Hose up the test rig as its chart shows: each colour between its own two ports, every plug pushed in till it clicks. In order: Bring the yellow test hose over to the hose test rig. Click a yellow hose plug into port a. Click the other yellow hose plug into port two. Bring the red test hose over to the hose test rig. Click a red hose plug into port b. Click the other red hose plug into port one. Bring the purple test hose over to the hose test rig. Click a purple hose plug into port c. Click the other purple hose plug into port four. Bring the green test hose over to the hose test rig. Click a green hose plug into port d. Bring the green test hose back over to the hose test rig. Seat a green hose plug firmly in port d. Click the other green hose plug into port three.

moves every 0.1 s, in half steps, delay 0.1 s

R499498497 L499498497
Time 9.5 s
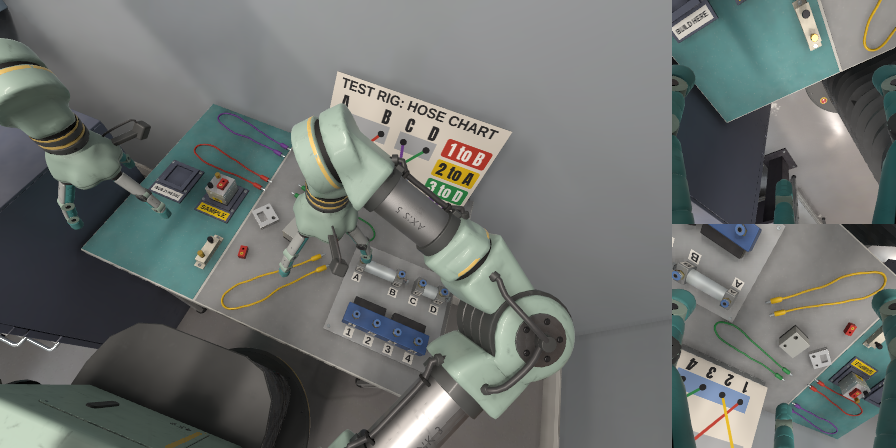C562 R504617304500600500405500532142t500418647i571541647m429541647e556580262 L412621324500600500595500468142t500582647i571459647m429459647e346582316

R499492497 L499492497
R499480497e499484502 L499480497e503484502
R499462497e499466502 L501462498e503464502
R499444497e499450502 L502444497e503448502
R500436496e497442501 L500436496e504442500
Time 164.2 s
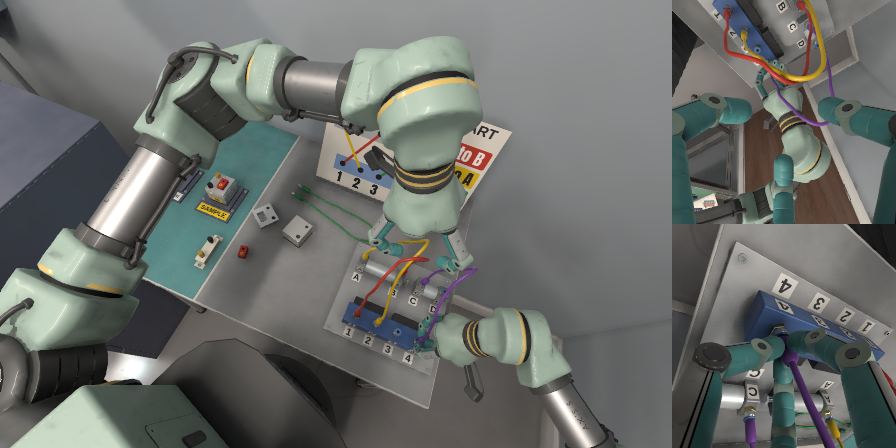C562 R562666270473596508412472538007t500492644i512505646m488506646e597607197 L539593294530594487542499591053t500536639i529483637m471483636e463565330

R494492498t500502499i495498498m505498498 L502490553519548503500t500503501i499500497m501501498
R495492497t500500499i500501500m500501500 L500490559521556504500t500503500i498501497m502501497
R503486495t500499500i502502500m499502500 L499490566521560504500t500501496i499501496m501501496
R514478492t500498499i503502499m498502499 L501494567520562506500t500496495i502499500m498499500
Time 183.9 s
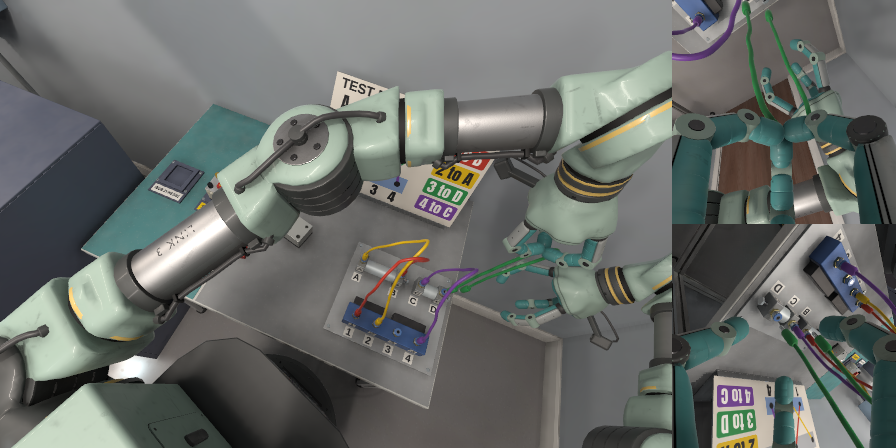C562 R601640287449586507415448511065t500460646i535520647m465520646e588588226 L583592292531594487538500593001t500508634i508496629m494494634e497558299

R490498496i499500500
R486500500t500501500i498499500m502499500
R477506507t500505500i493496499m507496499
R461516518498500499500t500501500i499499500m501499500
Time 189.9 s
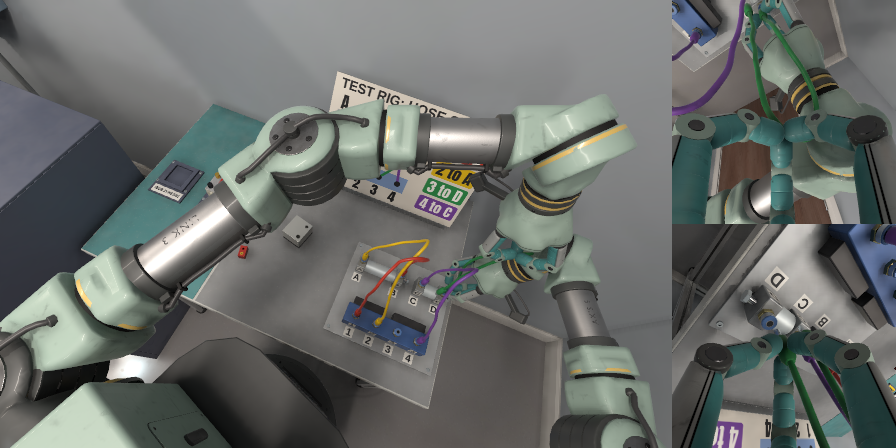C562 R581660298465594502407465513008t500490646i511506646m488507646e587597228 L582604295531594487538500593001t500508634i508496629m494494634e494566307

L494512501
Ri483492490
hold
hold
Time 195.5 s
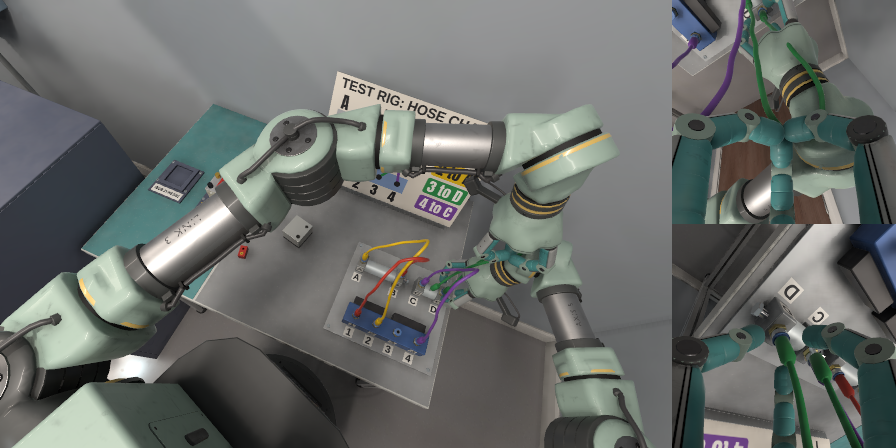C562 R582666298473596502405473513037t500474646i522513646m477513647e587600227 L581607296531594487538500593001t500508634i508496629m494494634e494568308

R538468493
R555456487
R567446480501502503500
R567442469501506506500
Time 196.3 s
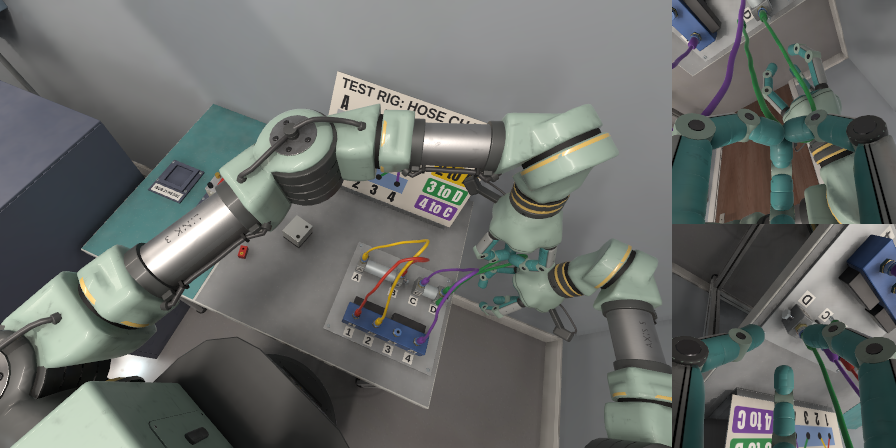C562 R598652290467594507408466520038t500473646i523513646m476513647e592593219 L581608296531594487538500593001t500508634i508496629m494494634e494568308

R433468449505520522500
R428474469504518519500m496502500
R437480487503512514500
R457486494503508511500
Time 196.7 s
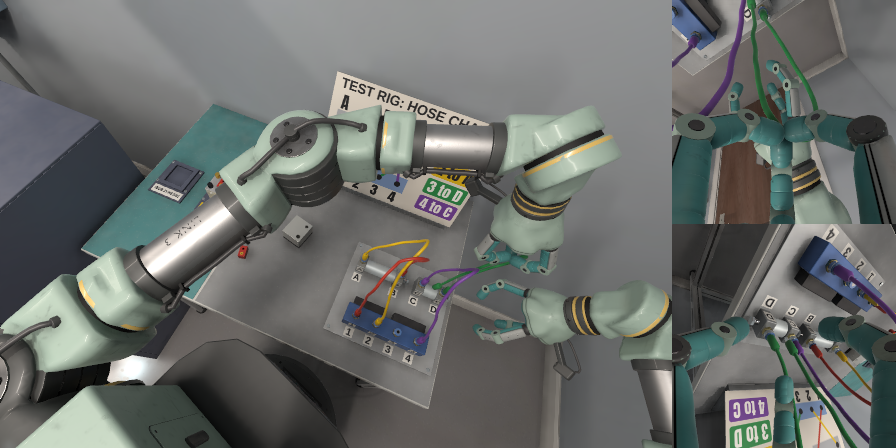C562 R588646279456588517417453530064t500460646i535520646m465520647e598596201 L581607295531594487538500593001t500508634i508496629m494494634e494568308

R476490497
hold
R494496498500500500500
R496496500
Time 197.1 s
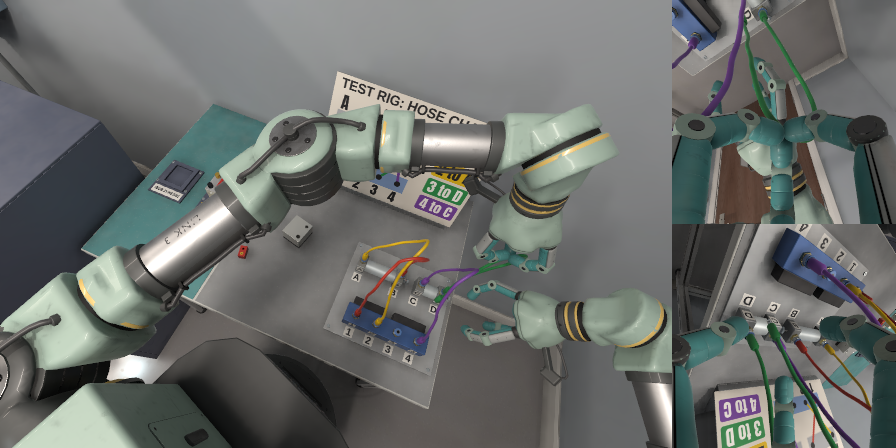C562 R583644279452586519421449533065t500460646i535520646m465520647e599597197 L581608296531594487538500593001t500508634i508496629m494494634e494568308

hold
hold
hold
R497498501
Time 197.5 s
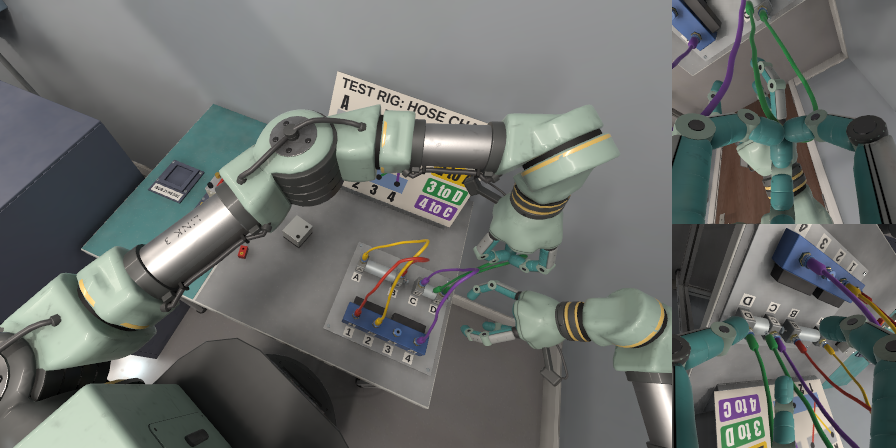C562 R583644279453586519421449533065t500460646i535520646m465520647e599597198 L581607296531594487538500593001t500508634i508496629m494494634e494568308

hold
hold
R496498500
hold
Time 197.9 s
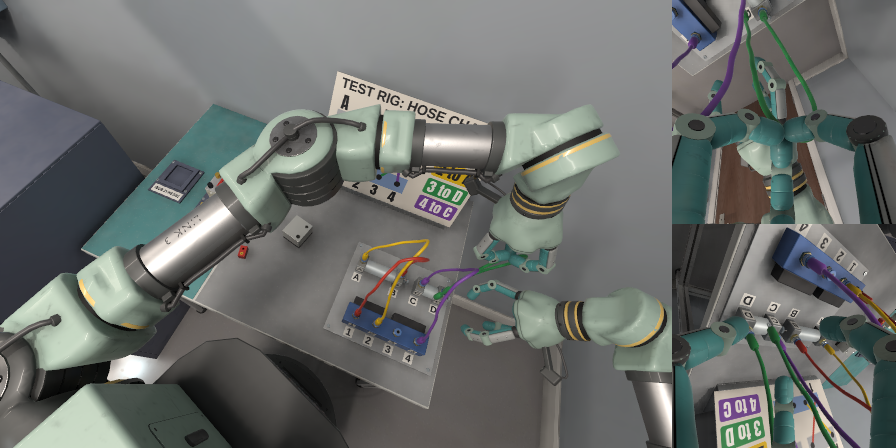C562 R583644279453586519421449533065t500460646i535520646m465520647e599597198 L581607296531594487538500593001t500508634i508496629m494494634e494568308

hold
hold
hold
hold
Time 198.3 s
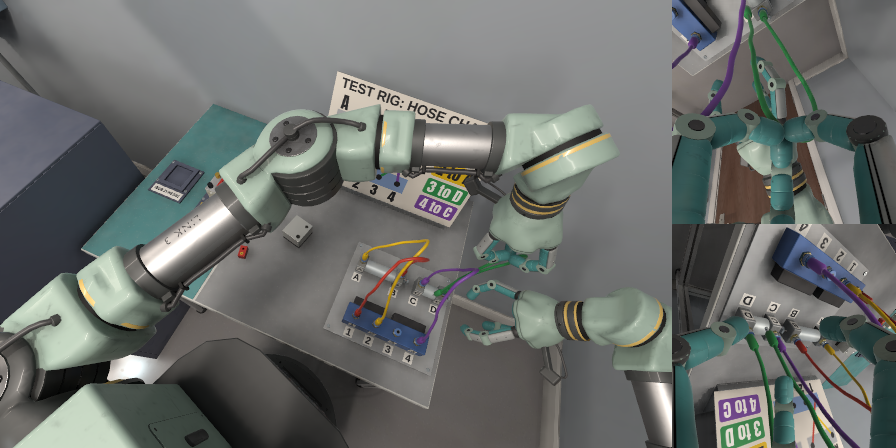C562 R583645279453586519421449533065t500460646i535520646m465520647e599597198 L581607296531594487538500593001t500508634i508496629m494494634e494568308

hold
hold
hold
hold
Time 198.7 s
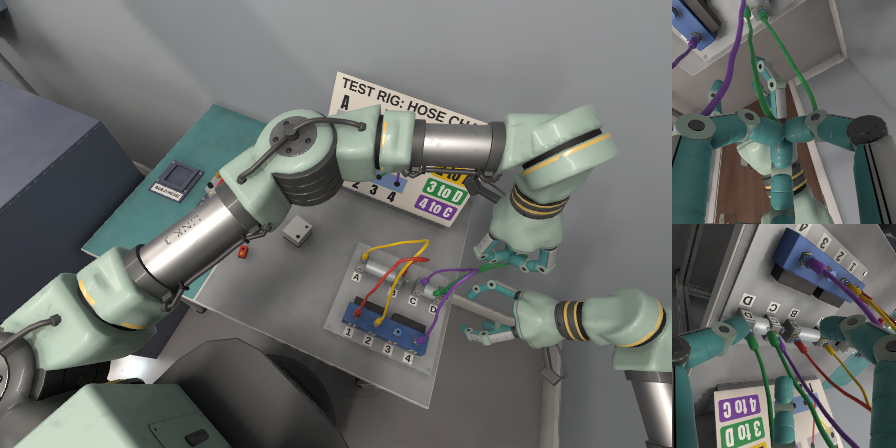C562 R583645279453586519421449533065t500460646i535520646m465520647e599597198 L581607296531594487538500593001t500508634i508496629m494494634e494568308

hold
hold
hold
hold
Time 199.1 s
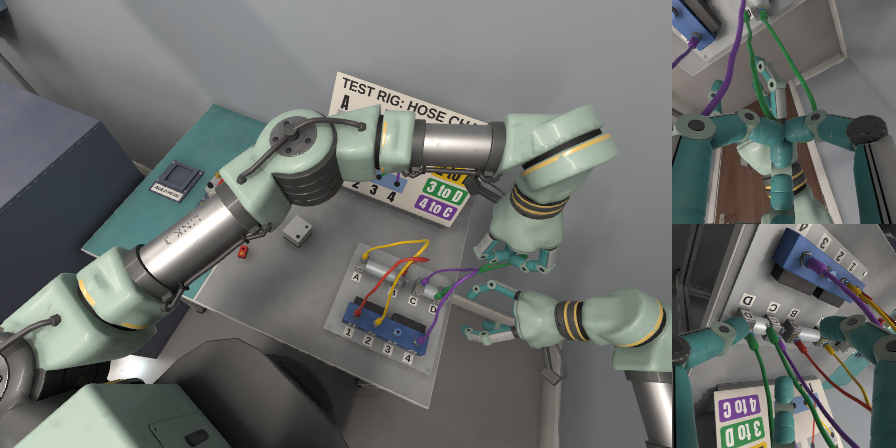C562 R583645279453586519421449533065t500460646i535520646m465520647e599597198 L581607296531594487538500593001t500508634i508496629m494494634e494568308

hold
hold
hold
hold
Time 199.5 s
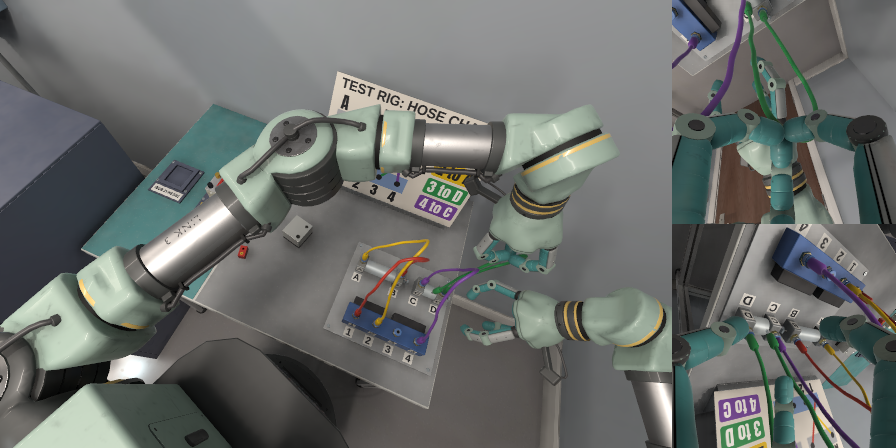C562 R583645279453586519421449533065t500460646i535520646m465520647e599597198 L581607296531594487538500593001t500508634i508496629m494494634e494568308

hold
hold
hold
hold
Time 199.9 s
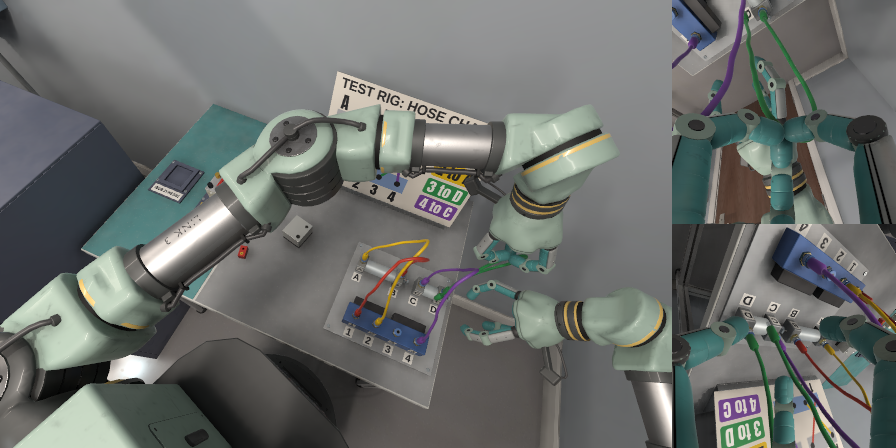C562 R583645279453586519421449533065t500460646i535520646m465520647e599597198 L581607296531594487538500593001t500508634i508496629m494494634e494568308

hold
hold
hold
hold
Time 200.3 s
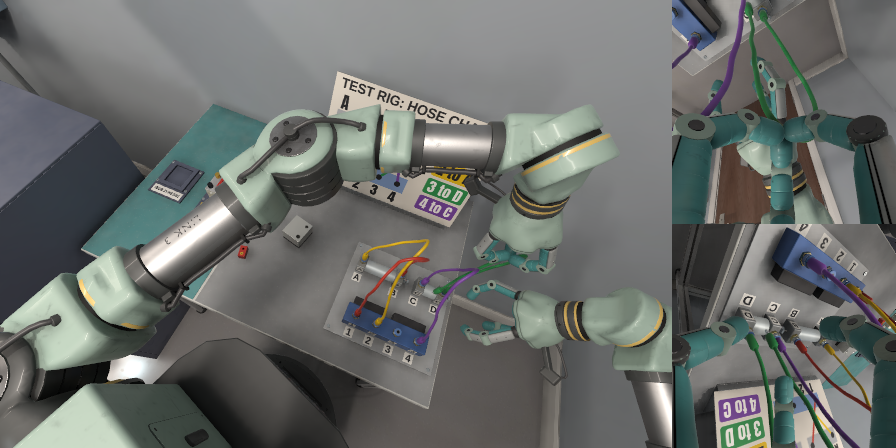C562 R583645279453586519421449533065t500460646i535520646m465520647e599597198 L581607296531594487538500593001t500508634i508496629m494494634e494568308

hold
hold
hold
hold
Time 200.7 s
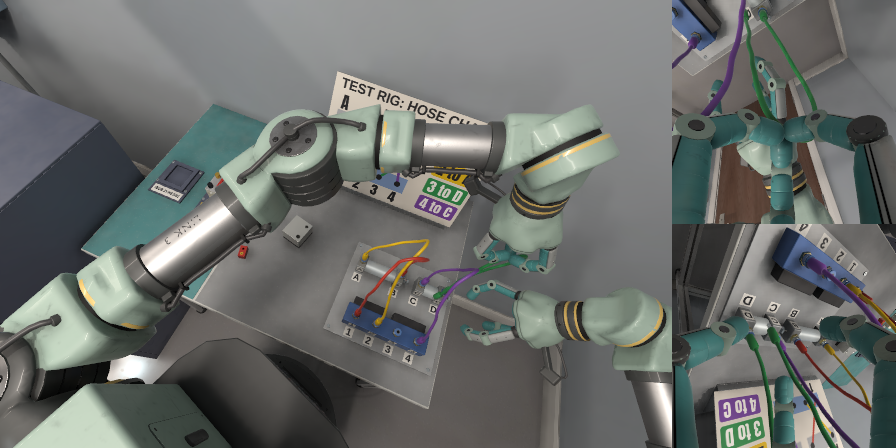C562 R583645279453586519421449533065t500460646i535520646m465520647e599597198 L581607296531594487538500593001t500508634i508496629m494494634e494568308

hold
hold
hold
hold
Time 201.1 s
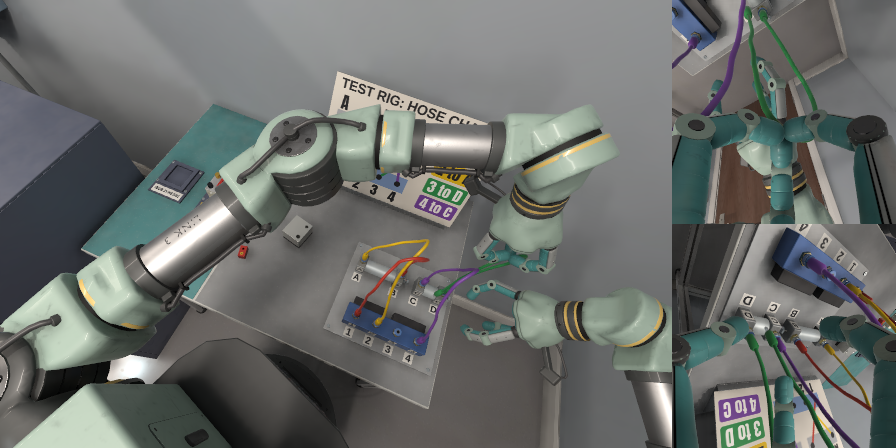C562 R583645279453586519421449533065t500460646i535520646m465520647e599597198 L581607296531594487538500593001t500508634i508496629m494494634e494568308

hold
hold
hold
hold
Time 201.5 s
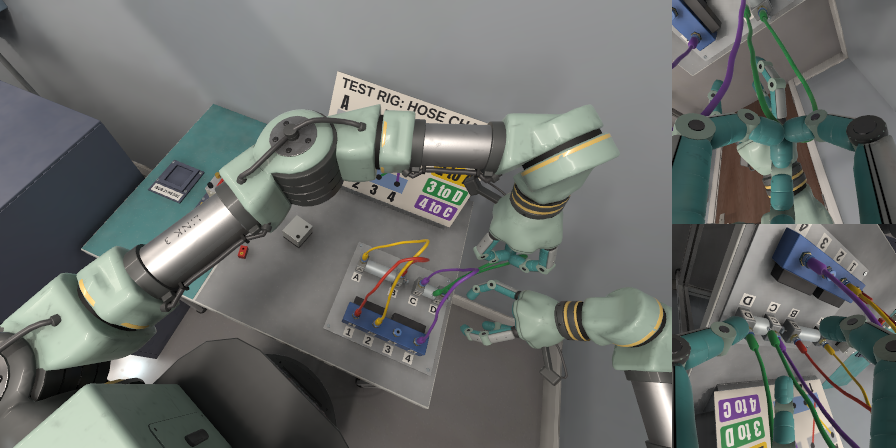C562 R583645279453586519421449533065t500460646i535520646m465520647e599597198 L581607296531594487538500593001t500508634i508496629m494494634e494568308

hold
hold
hold
hold
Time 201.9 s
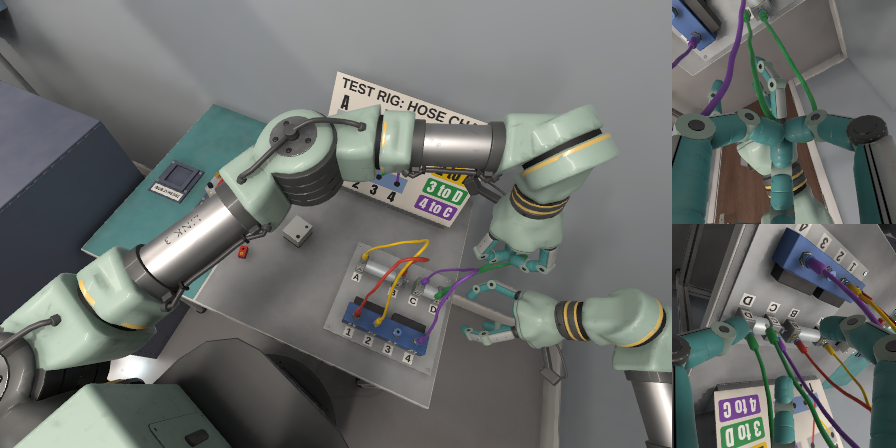C562 R583645279453586519421449533065t500460646i535520646m465520647e599597198 L581607296531594487538500593001t500508634i508496629m494494634e494568308

hold
hold
hold
hold
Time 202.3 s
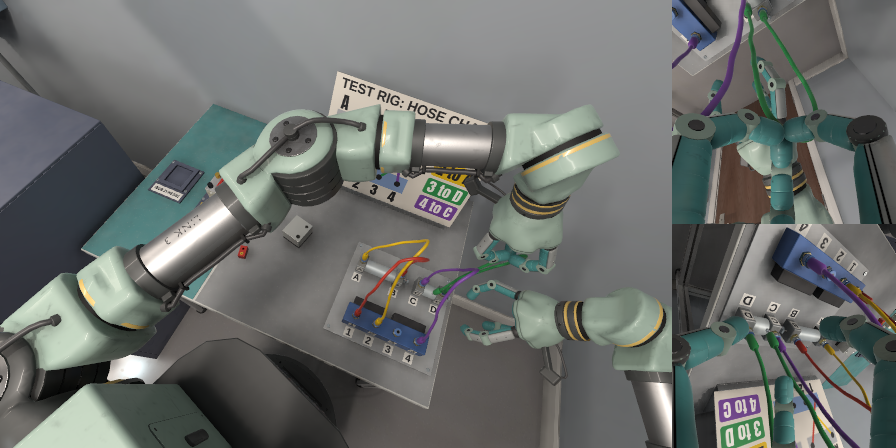C562 R583645279453586519421449533065t500460646i535520646m465520647e599597198 L581607296531594487538500593001t500508634i508496629m494494634e494568308

hold
hold
hold
hold
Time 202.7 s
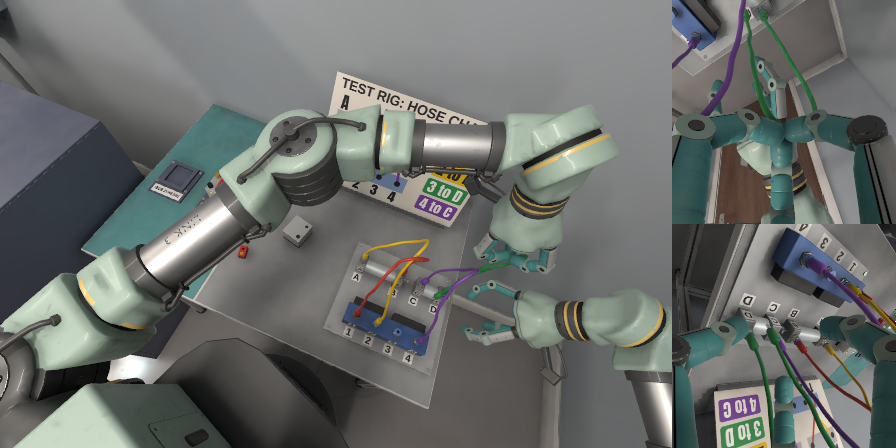C562 R583645279453586519421449533065t500460646i535520646m465520647e599597198 L581607296531594487538500593001t500508634i508496629m494494634e494568308

hold
hold
hold
hold
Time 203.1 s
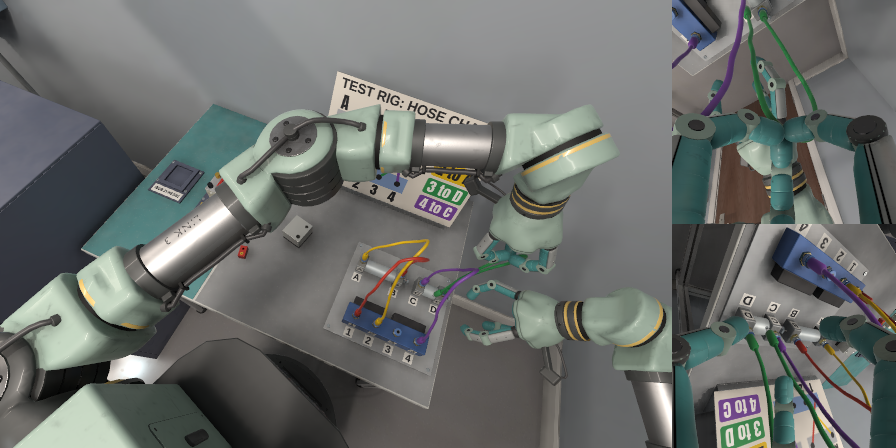C562 R583645279453586519421449533065t500460646i535520646m465520647e599597198 L581607296531594487538500593001t500508634i508496629m494494634e494568308

hold
hold
hold
R497498501m501499500
